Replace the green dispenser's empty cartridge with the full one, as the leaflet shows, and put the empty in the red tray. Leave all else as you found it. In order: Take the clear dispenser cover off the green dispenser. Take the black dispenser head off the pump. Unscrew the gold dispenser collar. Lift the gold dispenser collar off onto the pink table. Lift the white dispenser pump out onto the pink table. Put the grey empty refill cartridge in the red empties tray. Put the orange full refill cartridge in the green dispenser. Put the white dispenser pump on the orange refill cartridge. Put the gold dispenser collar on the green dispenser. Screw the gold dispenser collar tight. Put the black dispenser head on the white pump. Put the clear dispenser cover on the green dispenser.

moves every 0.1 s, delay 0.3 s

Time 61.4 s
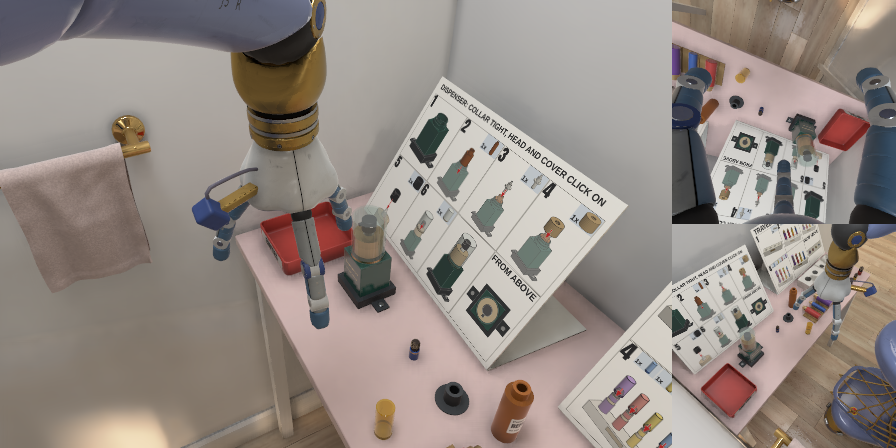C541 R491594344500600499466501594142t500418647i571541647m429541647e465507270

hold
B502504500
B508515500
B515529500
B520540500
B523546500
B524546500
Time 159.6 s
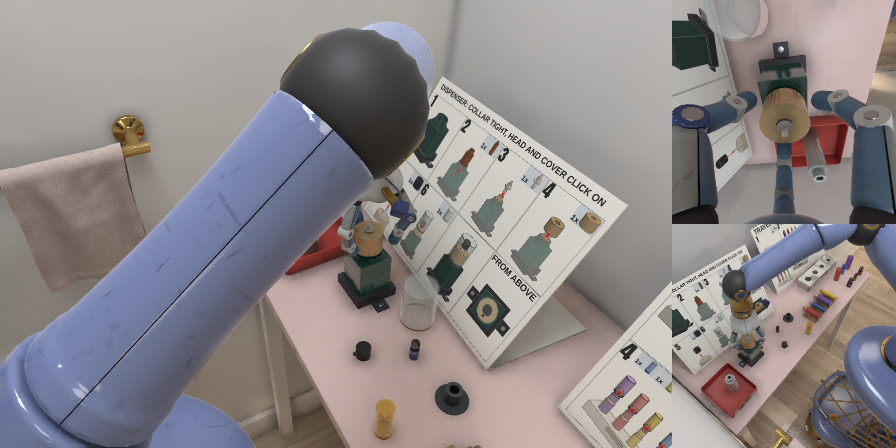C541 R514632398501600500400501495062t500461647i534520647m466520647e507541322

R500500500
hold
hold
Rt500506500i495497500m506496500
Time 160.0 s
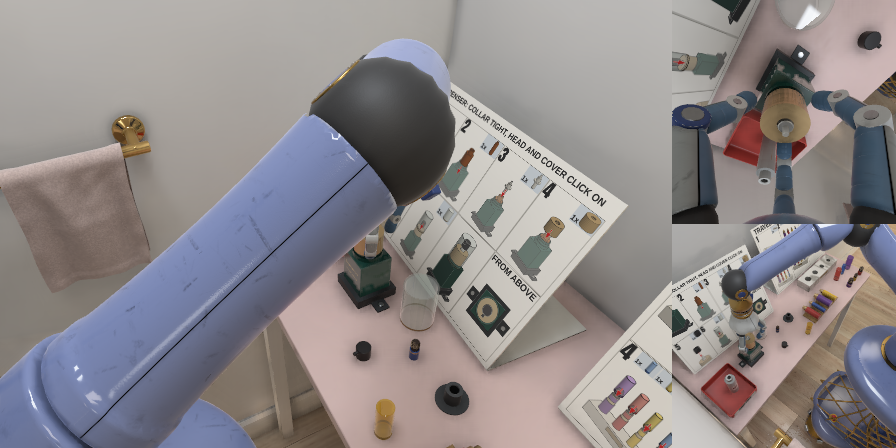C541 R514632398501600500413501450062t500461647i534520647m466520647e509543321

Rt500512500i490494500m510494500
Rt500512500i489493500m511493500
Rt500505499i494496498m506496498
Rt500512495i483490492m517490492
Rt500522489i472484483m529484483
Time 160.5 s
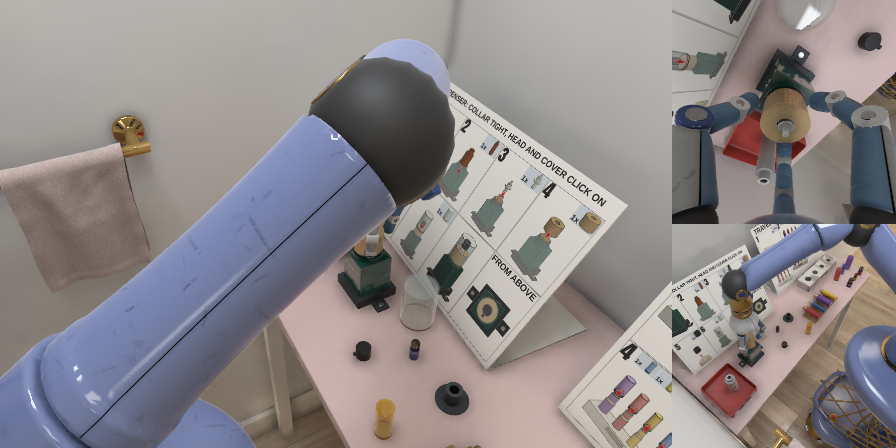C541 R514632398501600500413501451047t500469647i528516647m472516647e509543320

R500499500500504500500t500526487i467481480m534481479
R500499500500511500500t500526487i466481479m534481478
R500499500500524500500
R500499499500540500500
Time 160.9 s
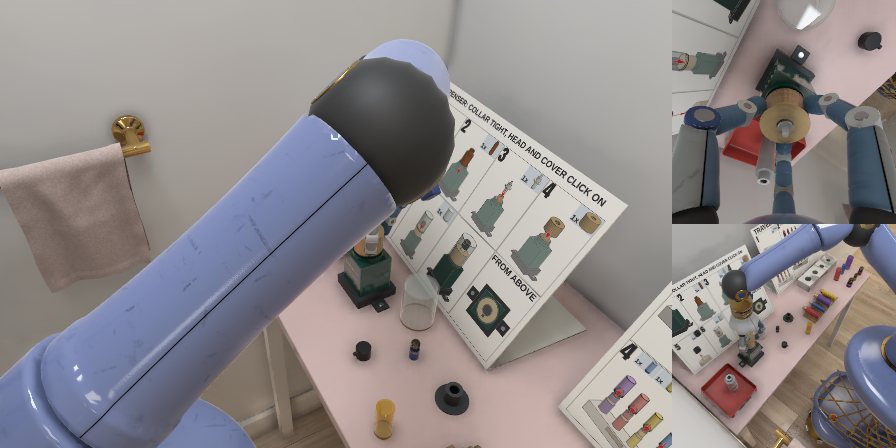C541 R514632398501600500413501451042t500472646i526515646m474514646e509543320

R499499499500549500500
R499499500500551500500
R499499500500552500500
R499499500500553500500e489492504
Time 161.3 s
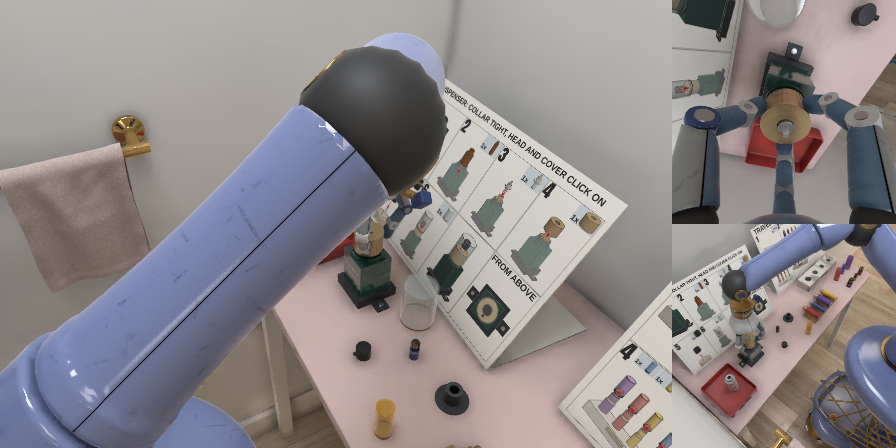C541 R514632398501600500401501484041t500473645i526514646m475514646e507541321

R499499500500553500500
R499499500500552500500
R499499501500552500500i465483479m533481479
R499499501500552500500
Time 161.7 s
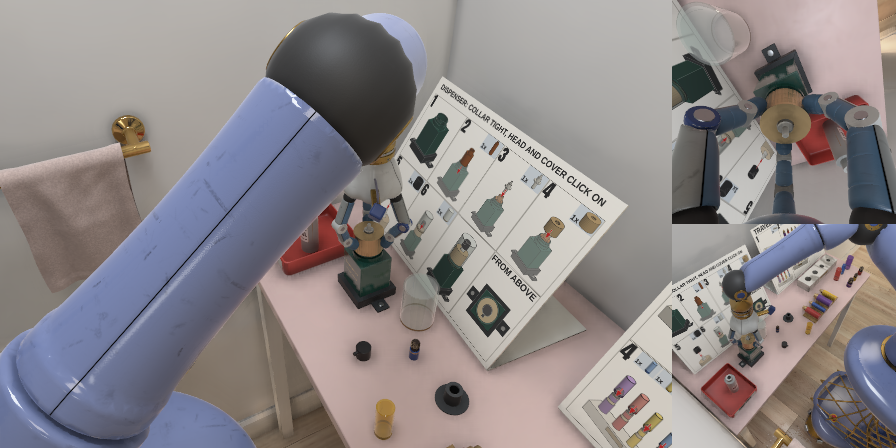C541 R514632398501600499418501557041t500473646i526514646m475514646e502537323

R499499501500552500500
R499500501500552500500
R499500501500553500500e490495506
R500499501500553500500
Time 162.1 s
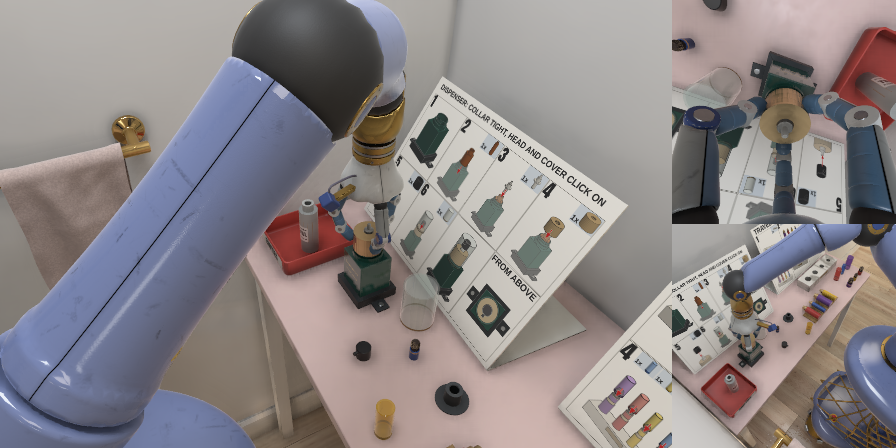C541 R514632397500600499490501600041t500473646i526514646m475514646e496533327

R500499501500552500500
R500499501500552499500
R500499501500552499500
R500499501500553500500
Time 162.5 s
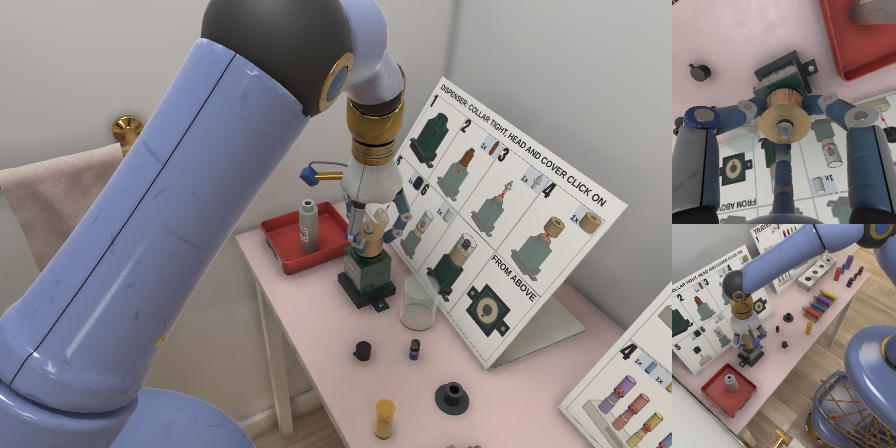C541 R514632397499600499556502583041t500472646i526514646m475514646e492532328

R501499501500553500500
R501499501500552500500
R501499500500552499500
R501499500500552499500
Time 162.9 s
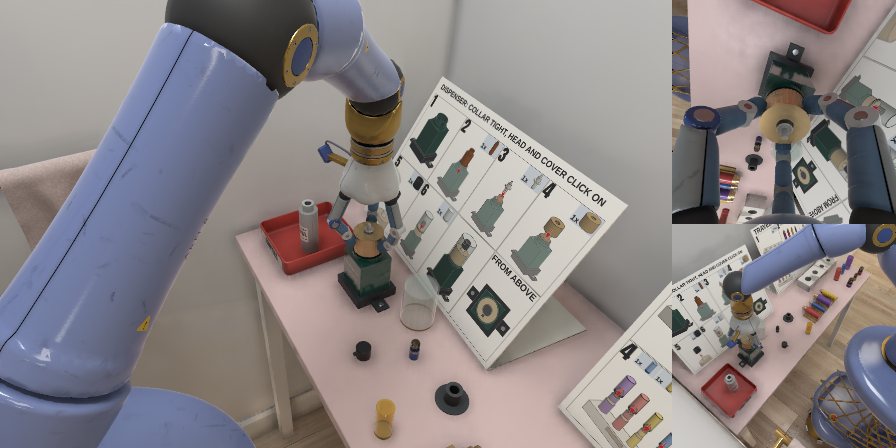C541 R514633397498600500599502511041t500473646i525514646m475514646e485530332

R501499500500552500500e491500505
R501499500500552500500
R501499500500553500500
R501499500500552500500
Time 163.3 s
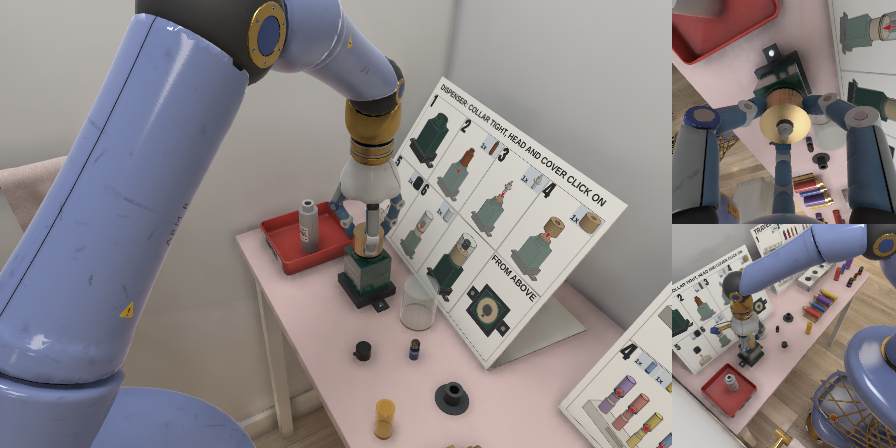C541 R514633397499600501579501438041t500473645i525514646m475514646e480529335

R501499500500545500500
R501499500500532500500i465484479m534483479
R501499500500518500500
hold
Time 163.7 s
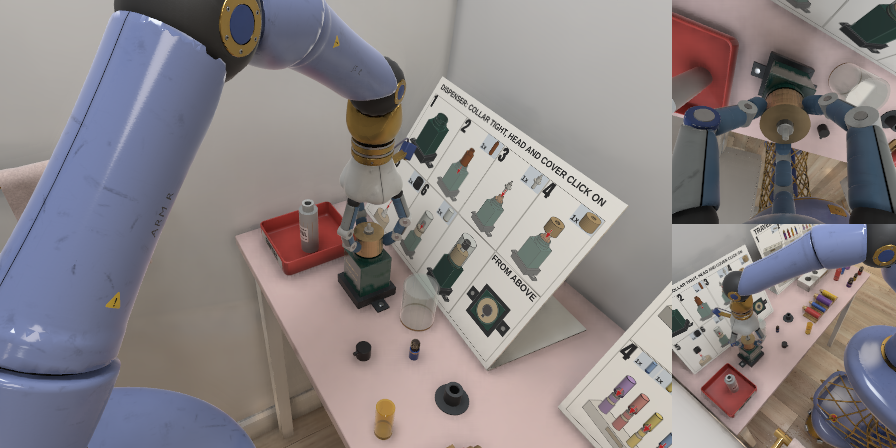C541 R514633397500600502522502403041t500473645i525514646m475514646e477529337

hold
R500499499500500500500
hold
hold
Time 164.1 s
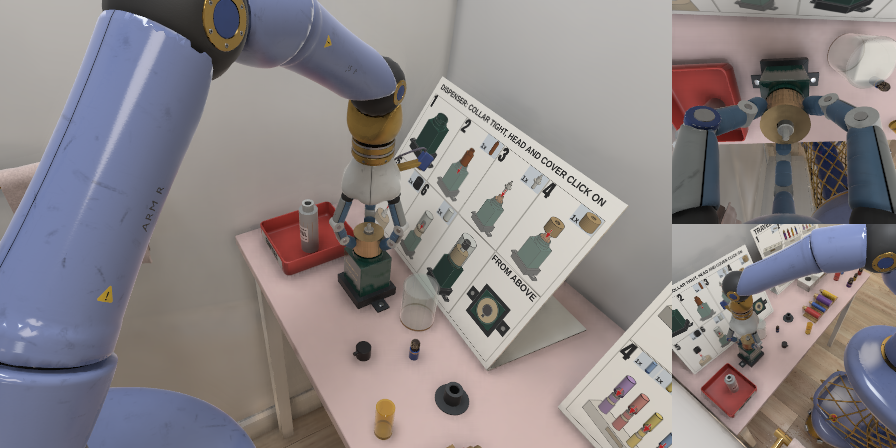C541 R514633398500600501491501400041t500473645i525515646m474514646e475530338

Rt500513495i481491492m519491492
Rt500501500i499500500m501500500
Rt500499500i501500500m499500500
Rt500499500i501501500m499501500
Rt500499500i501501500m499501500
Rt500498500i502501500m499501500
Rt500492500i506504500m494504500
Rt500490500
Rt500493500m496503500
Rt500498500
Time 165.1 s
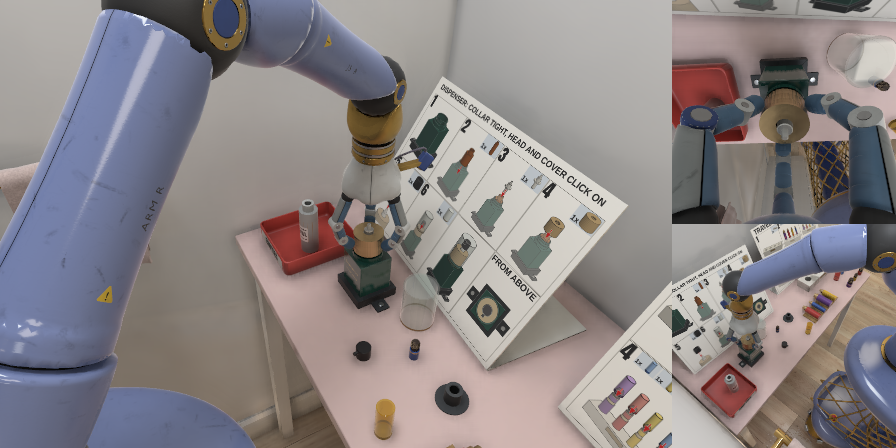C541 R514633397500600501491501400050t500468646i529517646m470516647e475530338

R500499500500494500500
R500499500500482500500i501500500m500501500
R500500500500469500500
R500500500500457499500
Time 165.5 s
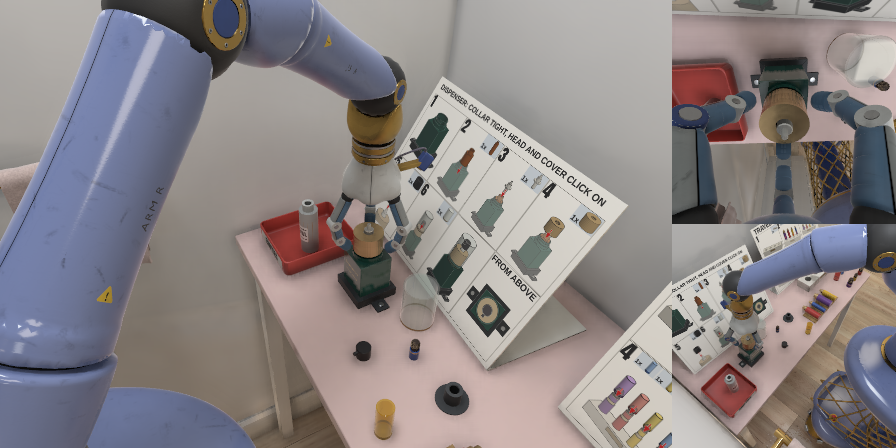C541 R514633397500600501492501400061t500461646i533519646m466519647e475530338

R500499500500450500500
R500499499500447500500
R501500499500446500500
R500500500500447500500e515501491
